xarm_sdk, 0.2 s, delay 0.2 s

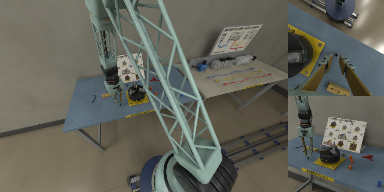R 641 266 60, 0 0 -100, -35 94 0, 32. Camera 56 190 745, 65 -17 -74, -26 -97 0
arm.set_servo_cartesian([641.2, 265.6, 60.0, 179.8, 0.1, -159.7])
arm.set_gripper_position(155)

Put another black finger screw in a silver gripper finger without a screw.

arm.set_servo_cartesian([640.8, 265.8, 53.2, 179.8, 0.2, -159.7])
arm.set_gripper_position(158)
